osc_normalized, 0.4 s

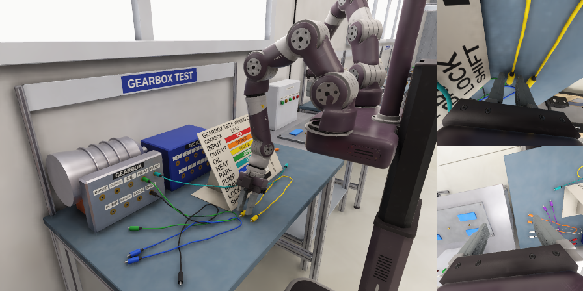R 333 -422 1177, 0 0 -100, 0 100 0, 94. L 274 285 880, 1 43 -90, -100 2 0, 25. Base. Camera -156 966 1431, 58 -73 -36, -78 -62 0

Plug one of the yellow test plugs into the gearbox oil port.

[-0.002, 0.000, 0.000, 0.000, 0.000, 0.000, -1.00, -0.002, -0.002, -0.003, 0.000, 0.000, 0.000, 0.99, 0.000, 0.000, 0.000]
